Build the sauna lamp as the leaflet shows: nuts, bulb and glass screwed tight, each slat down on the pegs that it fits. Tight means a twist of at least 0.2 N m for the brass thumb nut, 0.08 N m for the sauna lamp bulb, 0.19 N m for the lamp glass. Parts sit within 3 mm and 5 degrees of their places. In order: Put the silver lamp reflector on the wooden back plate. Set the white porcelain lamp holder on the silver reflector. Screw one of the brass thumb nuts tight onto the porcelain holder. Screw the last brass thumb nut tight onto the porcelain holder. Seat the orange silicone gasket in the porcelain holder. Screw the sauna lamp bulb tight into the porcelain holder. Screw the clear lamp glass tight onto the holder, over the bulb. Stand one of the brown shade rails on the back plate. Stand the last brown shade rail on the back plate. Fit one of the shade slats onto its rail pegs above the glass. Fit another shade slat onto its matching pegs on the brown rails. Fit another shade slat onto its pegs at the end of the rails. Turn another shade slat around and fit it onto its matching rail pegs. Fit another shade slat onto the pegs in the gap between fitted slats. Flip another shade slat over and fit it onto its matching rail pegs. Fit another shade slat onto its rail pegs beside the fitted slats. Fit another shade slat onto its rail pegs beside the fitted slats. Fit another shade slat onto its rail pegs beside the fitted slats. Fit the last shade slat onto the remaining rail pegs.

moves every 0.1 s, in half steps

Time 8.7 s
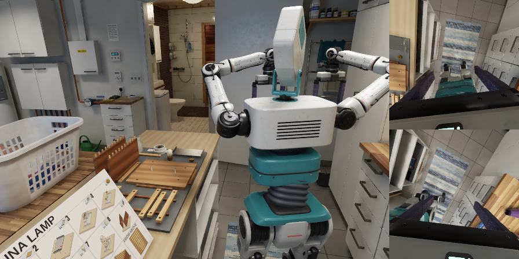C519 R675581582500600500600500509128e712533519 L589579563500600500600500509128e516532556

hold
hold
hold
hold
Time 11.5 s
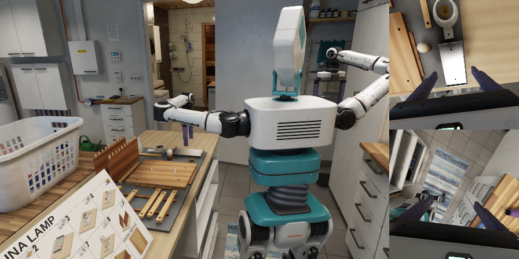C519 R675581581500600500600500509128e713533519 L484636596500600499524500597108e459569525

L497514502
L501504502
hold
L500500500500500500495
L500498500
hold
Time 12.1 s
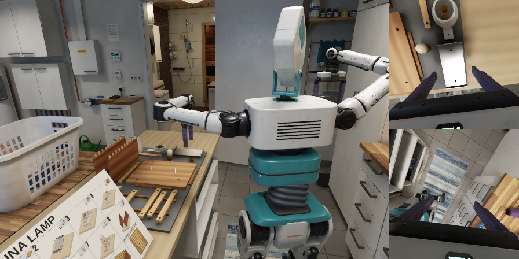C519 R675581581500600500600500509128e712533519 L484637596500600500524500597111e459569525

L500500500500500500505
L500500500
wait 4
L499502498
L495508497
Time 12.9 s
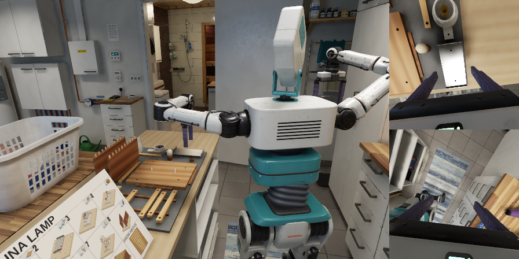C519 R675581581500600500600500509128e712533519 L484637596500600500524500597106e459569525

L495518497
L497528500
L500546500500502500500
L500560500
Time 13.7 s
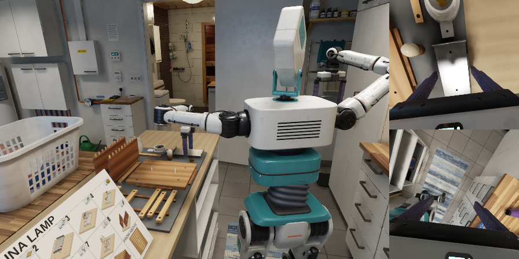C519 R675581581500600500600500509128e712533519 L483652595500600500525500597106e459573525

hold
L500498500500500500475
hold
hold
hold
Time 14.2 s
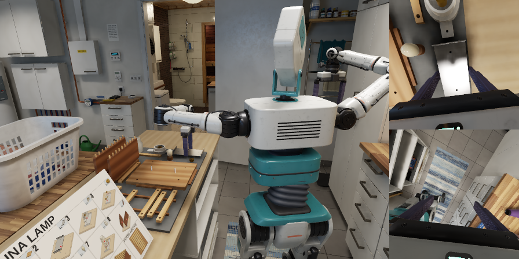C519 R675581581500600500600500509128e712533519 L483652595500600500525500597089e459573525

hold
hold
hold
hold
L500488500
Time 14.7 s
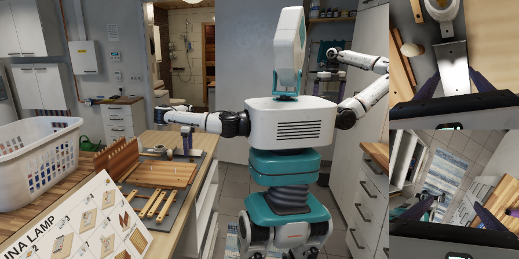C519 R675581581500600500600500509128e712533519 L483652595500600500525500597089e459573525

L499472498
L497448492
L490428480
L479422458
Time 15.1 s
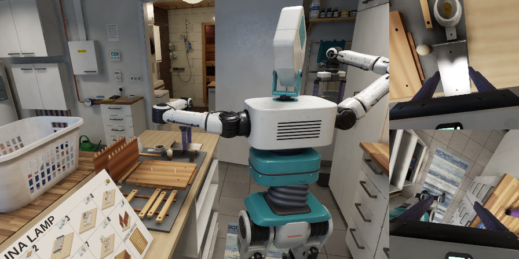C519 R675581581500600500600500509128e712533519 L481639592500600500525500597089e457571522

L468426433
L457440416
L453458407499498498500
L450480404
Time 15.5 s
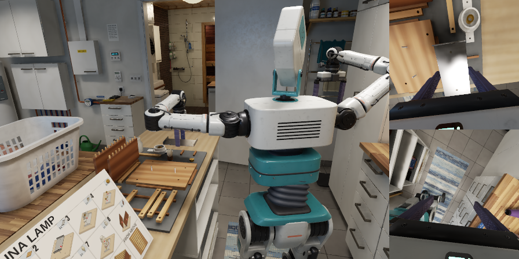C519 R675581581500600500600500509128e712533519 L472628573501600501524499597089e452571504

L449500400
L449518400
L451530401
L451534401e519538401
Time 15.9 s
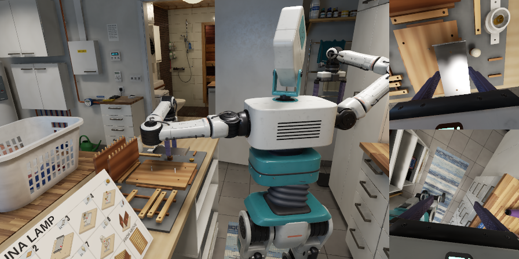C519 R675581581500600500600500509128e712533519 L461632551500600501524499597089e453578480

L452534406e526540406
L460536420
L468538436
L482534464
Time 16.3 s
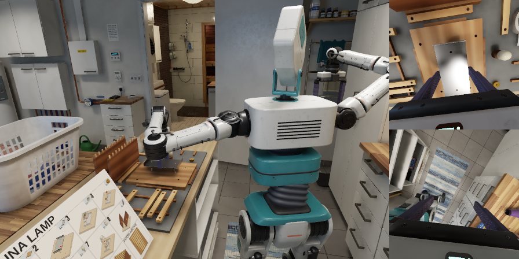C519 R675581581500600500600500509128e713533519 L453640535501600500524499597089e459585462

L493526485
L499514496
hold
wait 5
L500500503
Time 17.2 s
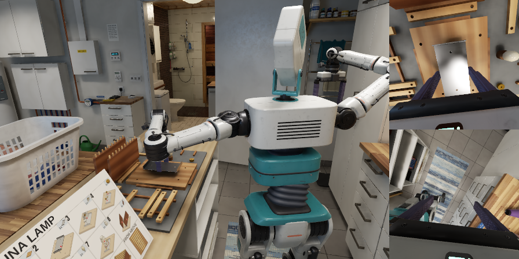C519 R675581581500600500600500509128e713533519 L452643534500600500524500597089e460585460

L498502504500502500500
L498510501
L500516500
L500520500
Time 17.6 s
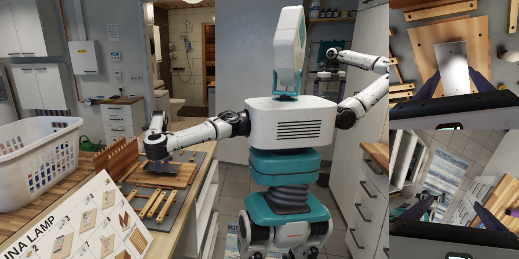C519 R675581581500600500600500509128e713533519 L452645534501600500525500597089e460584460

L500522500e502506499
L500522500
L500518500
hold
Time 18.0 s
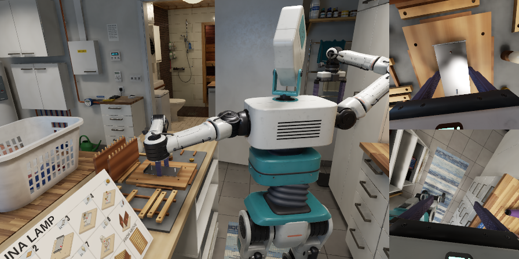C519 R675581581500600500600500509128e713533519 L452650534501600500525500597089e460585460

L500502500
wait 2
L500500500500500500514
L500500500500500500513
hold
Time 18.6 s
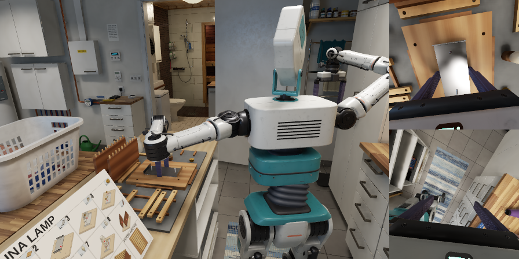C519 R675581581500600500600500509128e713533519 L452650534500600500525500597090e460585460

hold
L500500500
hold
hold
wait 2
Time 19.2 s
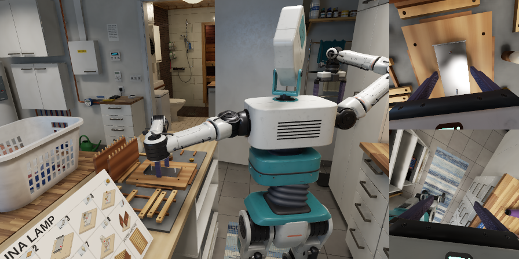C519 R675581581500600500600500509128e713533519 L452650534500600500525500597102e460585460

L500486503
L499472511
L492460539
L486454567500500500503
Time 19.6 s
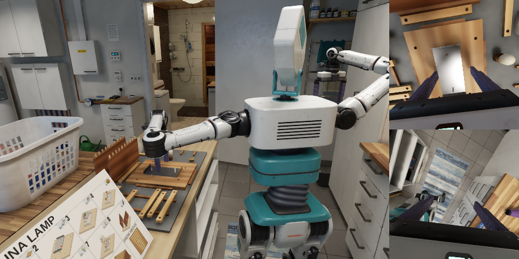C519 R675581581500600500600500509128e713533519 L451643540500600500525500597102e458584464

L482454590
L481458606
L480470614
L477482617501498502496
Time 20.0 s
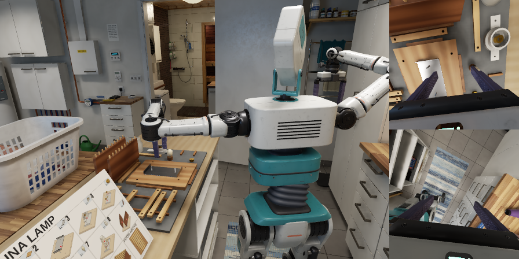C519 R675581581500600500600500509128e713533519 L446635564501600499524500597105e452576487

L478496618
L477506620501500502495e514470616
L476512618501500502505
L474512617
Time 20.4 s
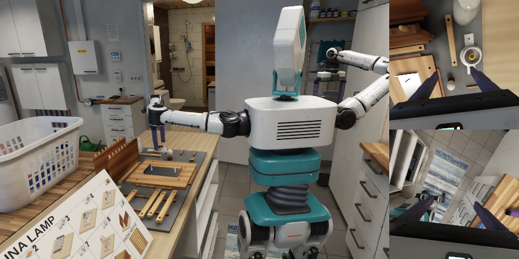C519 R675581581500600500600500509128e713533519 L441637591501600499524501597100e455570514

L479518603
L482518588
L485522555
L491526525
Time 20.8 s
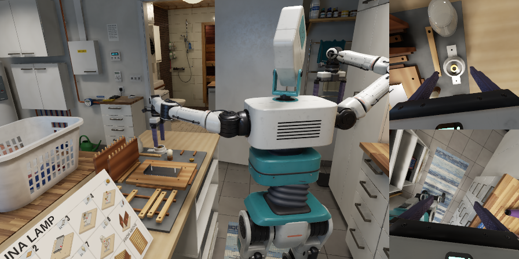C519 R675581581500600500600500509128e713533519 L439641607501600499524501597100e465571537

L493518508
L496506501
hold
hold
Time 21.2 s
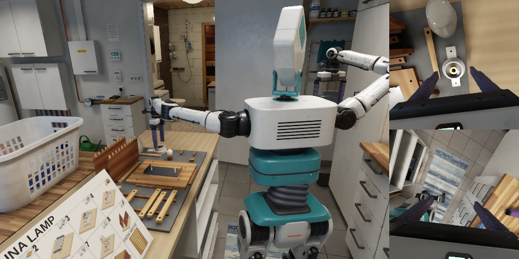C519 R675581581500600500600500509128e713533519 L438643607500600500524500597100e466572537

hold
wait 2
L500504500
L500508497
L500516497
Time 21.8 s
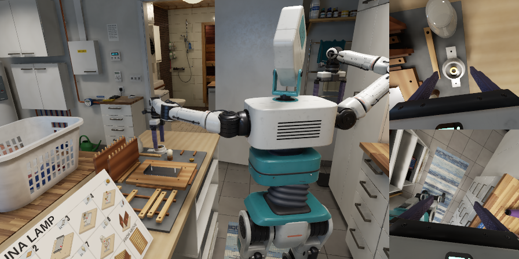C519 R675581581500600500600500509128e713533519 L438643607500600500524500597100e465572537

L499524498
L500530500
L501528502
L500516500
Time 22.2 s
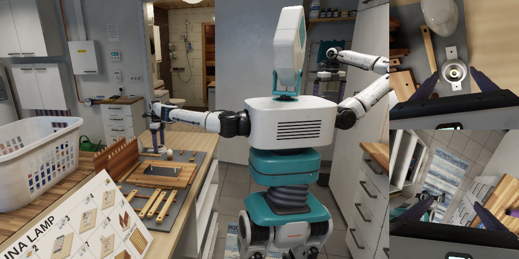C519 R675581581500600500600500509128e713533519 L438649607500600500524500597100e465575537

hold
L500500500
L500500500500500500460
hold
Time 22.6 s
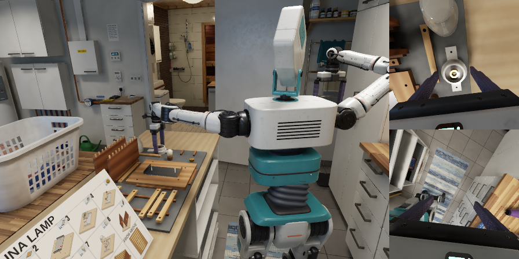C519 R675581581500600500600500509128e713533519 L438650607500600500524500597098e465575537

hold
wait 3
L500500500500500500494
hold
hold
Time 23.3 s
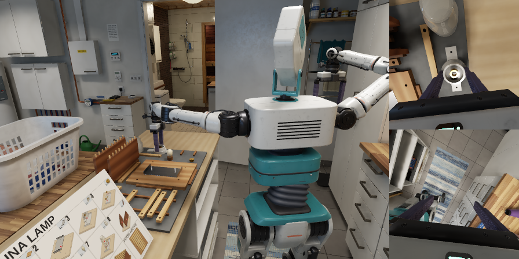C519 R675581581500600500600500509128e713533519 L438650607500600500524500597066e465575537

L500488500
L502472499
L504446489
L505424473
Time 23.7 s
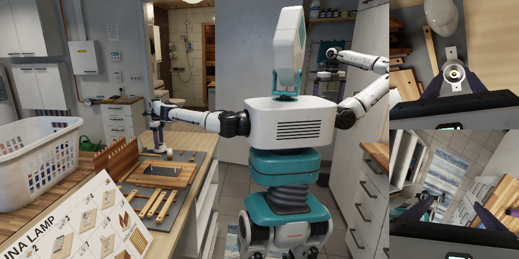C519 R675581581500600500600500509128e713533519 L438644606500600500524500597066e464572535

L508426443
L516438414500500500500
L520454396
L522466392
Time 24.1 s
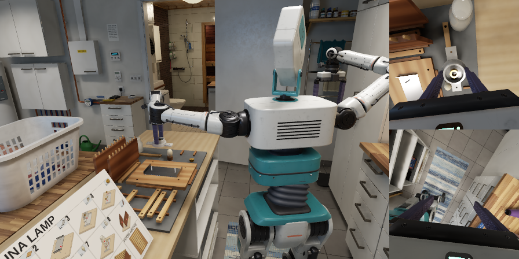C519 R675581581500600500600500509128e713533519 L441630589499600501524500597066e455569514

L522482389
L524496387
L522504386
L522510386e507540395
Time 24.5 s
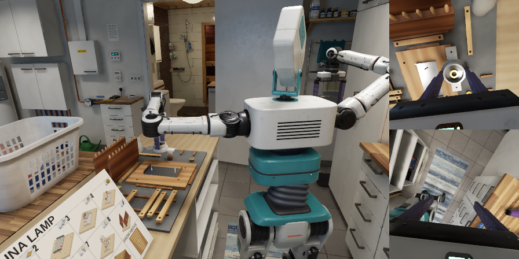C519 R675581581500600500600500509128e713533519 L446629564499600501524499597066e452575489

L522512386e514544398
L522514389e523548403
L519518404e526528413
L516524424e526504426
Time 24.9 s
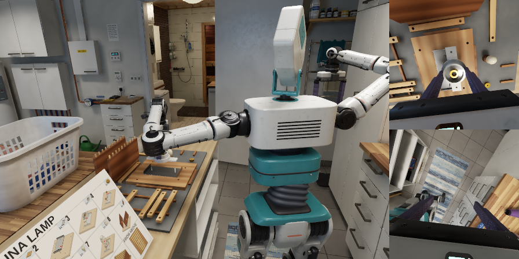C519 R675581581500600500600500509128e713533519 L451632540499600501524499597066e456584467

L510526454e519494452
L503522485e508492478
L500514497
hold
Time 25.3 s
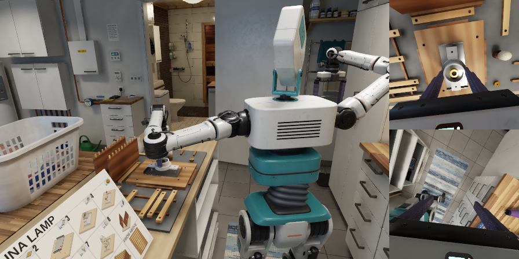C519 R675581581500600500600500509128e713533519 L452637534500600500524500597066e459583461

hold
hold
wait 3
L500500500500498500500
L497502500500494500500
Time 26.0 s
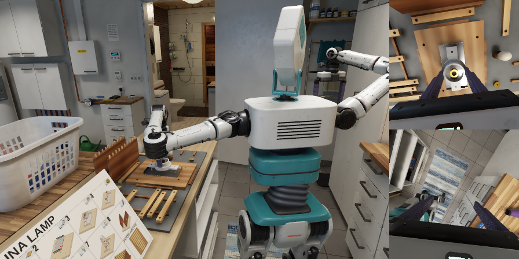C519 R675581581500600500600500509128e713533519 L452638534500600500523500597066e459583461

L497508500
L500514500
L500516500
L502516499
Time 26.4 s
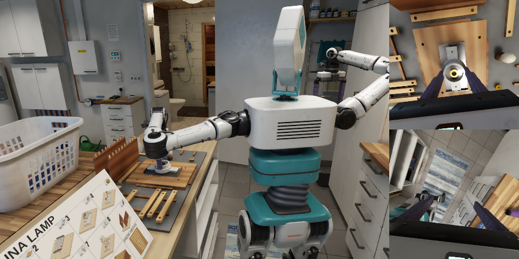C519 R675581581500600500600500509128e713533519 L452641534500600500521500598066e459583460

L500516500
L500514500
hold
L502500499
hold
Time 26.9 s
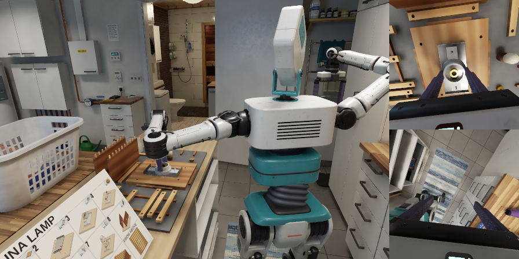C519 R675581581500600500600500509128e713533519 L452644534500600500521500598066e459583460

hold
L500502500500500500514
L500502500500500500512
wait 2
L500500500
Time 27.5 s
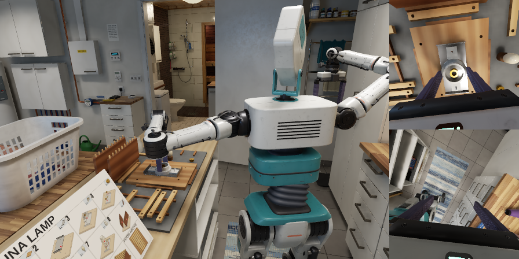C519 R675581581500600500600500509128e713533519 L452644534500600500521500598078e459583460

hold
hold
hold
L500488500
L501472502500498500500
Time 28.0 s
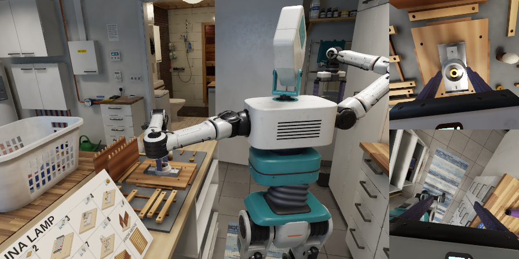C519 R675581581500600500600500509128e713533519 L452642534500600500521500598078e459583460

L507458505500494500500
L513452513500486500494e492504519
L525470526500458500500e487502533
L538494539500428500488
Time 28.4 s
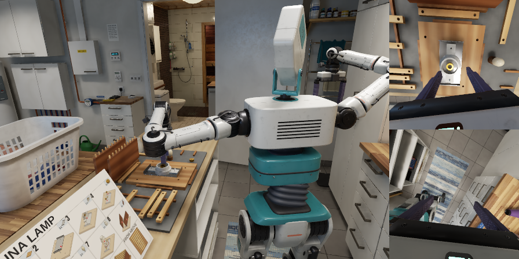C519 R675581581500600500600500509128e713533519 L456634539500600500497500600078e458583464

L548510549500410500500
L555514554500402500482
L557516557502398499500
L557518557502398499475
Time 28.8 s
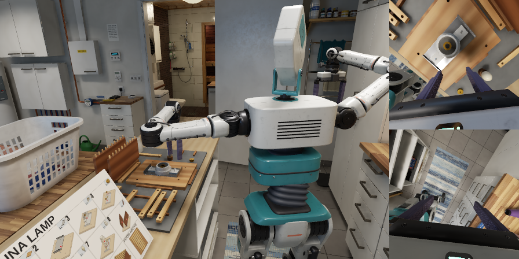C519 R675581581500600500600500509128e713533519 L468638551499600500429500570065e454578476

L557518557502400499500
L557516557502400499492
L557516557502398499500
L556516555503400500496
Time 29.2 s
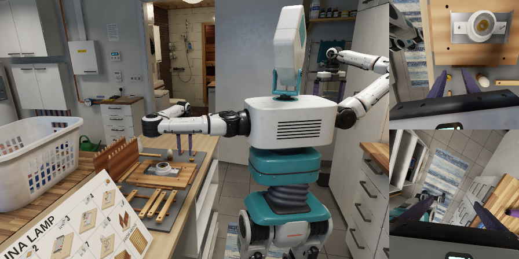C519 R675581581500600500600500509128e713533519 L481641563500600500400500501042e452575493

L548518549503410500500
L538518539502424499500
L523522523502454499500
L510524510
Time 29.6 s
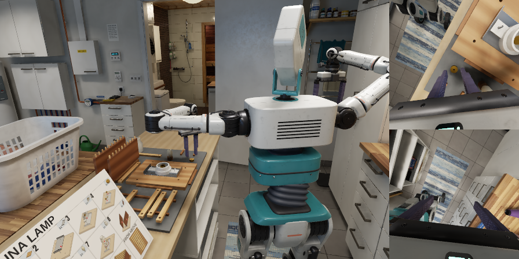C519 R675581581500600500600500509128e713533519 L488646571500600500410500456042e452574505

L502514503
L500504500500500500500
L500500500
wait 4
L499502498
L499506496
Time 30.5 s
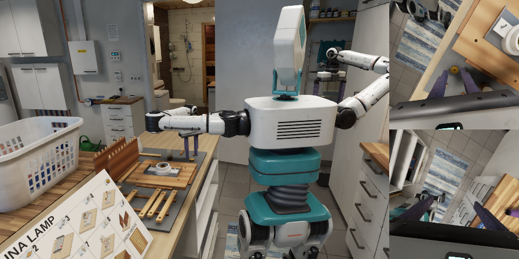C519 R675581581500600500600500509128e713533519 L488647571500600500410500456042e452575505

L499514496
L499520498
L498522501
L500520500
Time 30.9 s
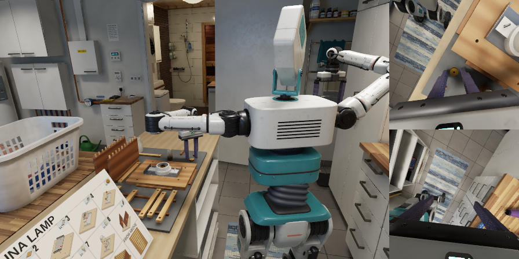C519 R675581581500600500600500509128e713533519 L488651570500600500410500456042e452575505

hold
L500502500
hold
L500500500500500500473
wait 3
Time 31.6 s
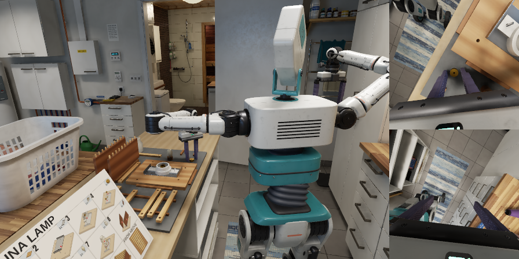C519 R675581581500600500600500509128e713533519 L488653570500600500410500456042e453576505

hold
hold
hold
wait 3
L498488497
